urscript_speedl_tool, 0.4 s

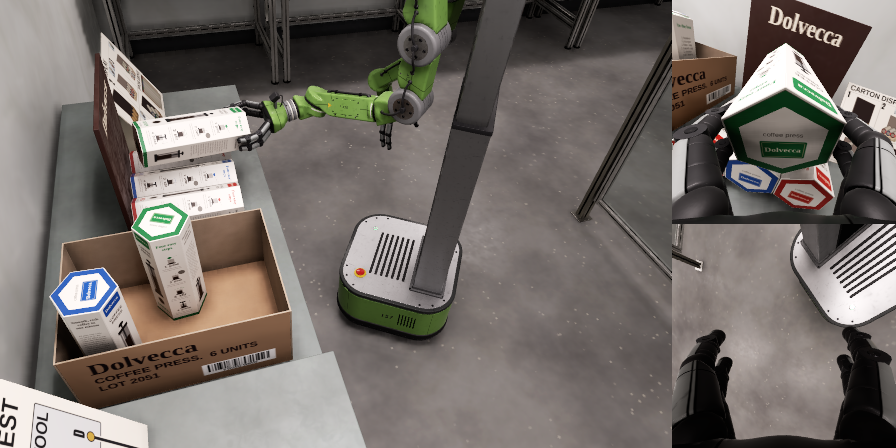R 305 1191 1666, 40 92 -1, -73 31 -61, 126, tips 18 -74 147, 18 74 147, -18 74 147, -18 -74 147. L -245 868 1213, -90 12 -42, -43 -26 86, 99, tips 18 57 148, 18 -58 147, -18 -58 147, -18 57 147. Base. Camera 1821, 3 72 70, 100 -5 0

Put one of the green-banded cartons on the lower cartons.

speedl(in_tool([0.000, 0.000, 0.000, 0.00, 0.00, 0.00]), a=5) # right
rq_move(0) # right
set_thumb([0.000, 0.000, 0.000]) # right
set_index([0.000, 0.000, 0.000]) # right
set_middle([0.000, 0.000, 0.000]) # right
set_ring([0.000, 0.000, 0.000]) # right
speedl(in_tool([-0.057, 0.052, 0.038, -0.25, -0.26, 0.54]), a=5) # left
rq_move(84) # left
set_thumb([0.000, 0.000, 0.000]) # left
set_index([0.000, 0.000, 0.000]) # left
set_middle([0.000, 0.000, 0.000]) # left
set_ring([0.000, 0.000, 0.000]) # left
set_base([0.000, 0.000, 0.000])
